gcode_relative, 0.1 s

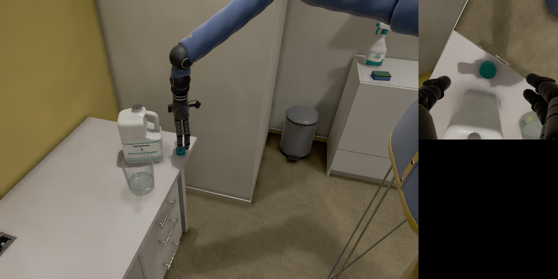R 879 -330 106, 5 2 -100, -51 86 -1, 130, tips 0 -77 177, 15 75 178, -15 75 178. Camera 462 630 923, 22 -74 -63, -96 -29 0

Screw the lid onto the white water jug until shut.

G91 G1 X0.5 Y-1.0 Z-1.1 A0.0 B0.0 C0.0 S130.1
